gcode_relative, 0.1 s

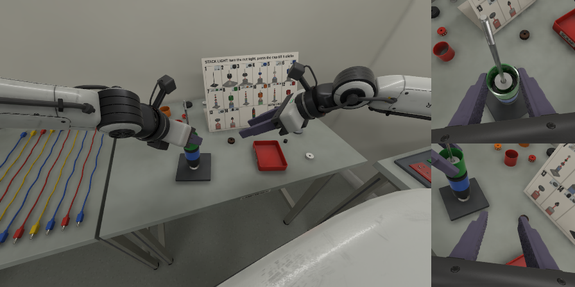R 450 -292 167, 60 38 -70, 53 -85 0, 50. L 502 -119 150, 41 -49 -77, -77 -64 0, 49. Base. Head -25 46. Camera 143 -34 497, 63 -30 -72, -43 -90 0

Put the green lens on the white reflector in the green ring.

T2 G91 G1 X0.0 Y0.0 Z0.0 A0.0 B0.0 C0.0 S46.1
